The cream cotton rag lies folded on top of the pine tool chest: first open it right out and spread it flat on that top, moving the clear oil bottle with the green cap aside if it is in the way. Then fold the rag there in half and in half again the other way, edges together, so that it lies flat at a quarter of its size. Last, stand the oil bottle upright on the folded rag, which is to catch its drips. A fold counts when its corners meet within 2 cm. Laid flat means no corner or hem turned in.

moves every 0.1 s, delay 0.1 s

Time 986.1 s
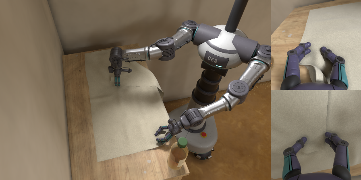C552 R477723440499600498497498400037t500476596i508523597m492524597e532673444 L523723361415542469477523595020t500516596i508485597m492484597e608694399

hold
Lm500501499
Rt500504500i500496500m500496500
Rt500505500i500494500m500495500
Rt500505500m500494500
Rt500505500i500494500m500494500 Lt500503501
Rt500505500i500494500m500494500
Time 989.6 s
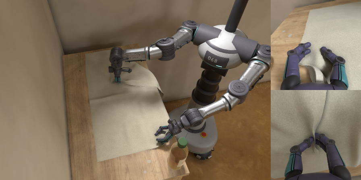C552 R477723440499600498497498400000t500491595i508501597m492500596e532673444 L523723361415542469477522595020t500516596i508485597m492485596e608694399

R504490507
R507485510 Lt500503501
R507484511m500479485
R505487509
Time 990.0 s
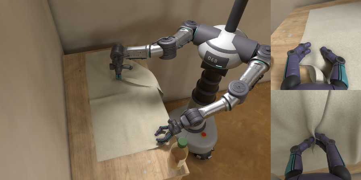C552 R479719443499600498497498400000t500492595i508502598m492500596e534670444 L523723361415542469477523595020t500516596i508485597m492485597e608694399

hold
R501499501
Lm500500499
hold
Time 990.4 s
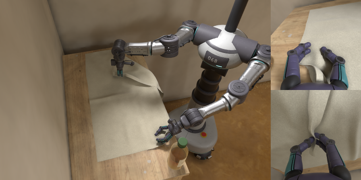C552 R480716445499600498497498400000t500492595i508501598m492500596e536668443 L523723361415542469477523595020t500516596i508485597m492485597e608694399

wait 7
Lt500502501
Lm500500501
hold
hold
Lm500501500
hold
hold
R509488511500505500500
R518476523501511499500
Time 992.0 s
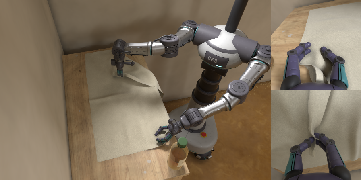C552 R481715446499600498496498400000t500492595i508501598m492500596e536668443 L523723361415542469477522595019t500516596i508485597m492485597e608694399

R521472527501512499500 Lt500503501
R521472527500512500500
R521472526500512500500
R521472526501512499500
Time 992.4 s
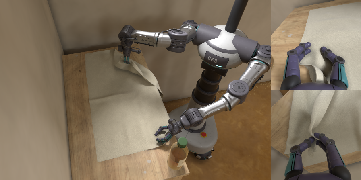C552 R490703457499600499477499403000t500492595i508501598m492499596e543660442 L523723361415542469477522595019t500516596i508485597m492485597e608694399

R521474527501512499500
R521477527501512499500
R522483528502512497500
R523491528502512495500
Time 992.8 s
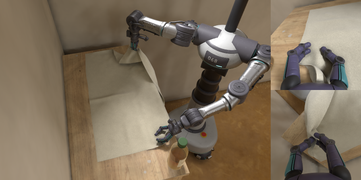C552 R500692469501600500460500408000t500492595i508501598m492499596e548653444 L523723361415542469477523595020t500516596i508485597m492485597e608694399

R524501529501513493500e501492505 Lm500501499
R525509530502513492500
R525513530502513491500
R525516530502513490500
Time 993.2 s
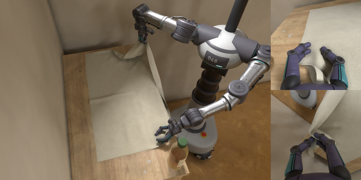C552 R511693483512599501443508418000t500492595i508501598m492499596e549650446 L523723361415542469477522595019t500516596i508485597m492485596e608694399

R524518529502513490500
R522519526502512490500
R519520523501510491500
R516522521501509492500 Lt500503500m500499500
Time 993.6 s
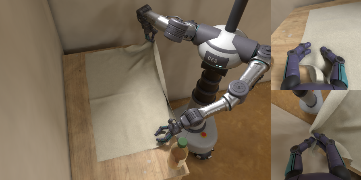C552 R521701495527596499430519431000t500492595i508501598m492499596e542651449 L523723361415542470477522595019t500516596i508485597m492485596e608694399

R514524519501508492500
R513525517501507492500
R512525516501507493500 Lm500500501
R511523515501506493500
